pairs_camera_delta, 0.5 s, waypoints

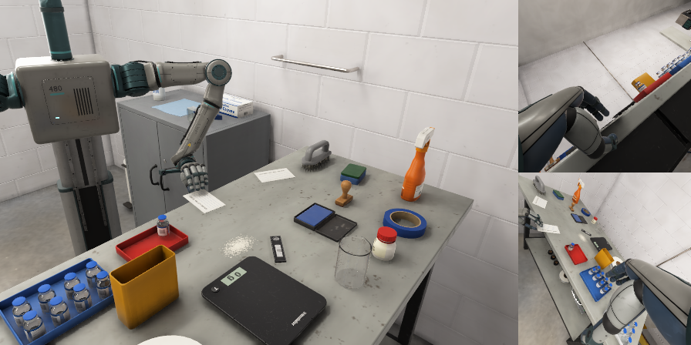R -621 -85 733, -2 90 44, 96 14 -23, 93, tips 15 -10 122, 21 103 119, 4 105 123, -13 105 119, -28 101 98. L -210 61 1176, 30 83 -46, -22 53 82, 35, tips 15 -23 122, 21 -73 123, 4 -73 123, -12 -72 120, -28 -71 108. Camera 591, 2 -89 -45

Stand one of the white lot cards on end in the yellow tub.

R: position x=+0 y=+1 z=+0 thumb thumb_x=+0 thumb_y=+0 thumb_z=+0 | L: position x=+2 y=+5 z=-4 rotation rx=+0.1 ry=+0.0 rz=+0.1 grip=-14 thumb thumb_x=+0 thumb_y=-7 thumb_z=+0 index index_x=+0 index_y=+7 index_z=+0 middle middle_x=+0 middle_y=+9 middle_z=+0 ring ring_x=+0 ring_y=+11 ring_z=+0 little little_x=+0 little_y=+8 little_z=+0
